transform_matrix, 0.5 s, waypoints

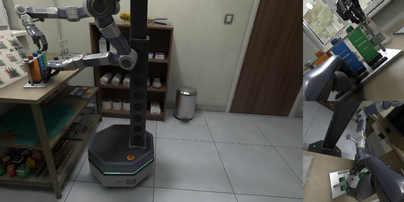R 520 -85 929, 0 1 -100, -83 56 1, 36, tips 15 21 124, 23 72 125, 6 73 125, -10 41 66, -22 39 59. L 438 51 790, 57 -2 -82, -82 2 -58, 0, tips 12 -48 122, 21 -49 125, 4 -52 127, -12 -47 121, -28 -49 110. Base. Camera -144 1173 1199, -5 -89 -45, -100 3 5
right matrix: -0.558 -0.830 -0.003 0.520 -0.830 0.558 0.005 -0.085 -0.003 0.006 -1.000 0.929; gripper: 0.036; thumb: 0.015 0.021 0.124; index: 0.023 0.072 0.125; middle: 0.006 0.073 0.125; ring: -0.010 0.041 0.066; little: -0.022 0.039 0.059
left matrix: -0.027 -0.818 0.575 0.438 -1.000 0.019 -0.020 0.051 0.006 -0.575 -0.818 0.790; gripper: 0.000; thumb: 0.012 -0.048 0.122; index: 0.021 -0.049 0.125; middle: 0.004 -0.052 0.127; ring: -0.012 -0.047 0.121; little: -0.028 -0.049 0.110
base: 0.000 0.000 0.000

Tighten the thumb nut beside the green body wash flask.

right matrix: -0.554 -0.833 -0.003 0.520 -0.833 0.554 0.002 -0.087 0.000 0.004 -1.000 0.930; gripper: 0.028; thumb: 0.015 0.028 0.124; index: 0.024 0.065 0.125; middle: 0.006 0.065 0.125; ring: -0.010 0.040 0.066; little: -0.021 0.039 0.059
left matrix: -0.027 -0.821 0.570 0.438 -1.000 0.020 -0.019 0.052 0.005 -0.570 -0.821 0.786; thumb: 0.016 -0.047 0.122; index: 0.021 -0.043 0.124; middle: 0.004 -0.047 0.124; ring: -0.012 -0.047 0.122
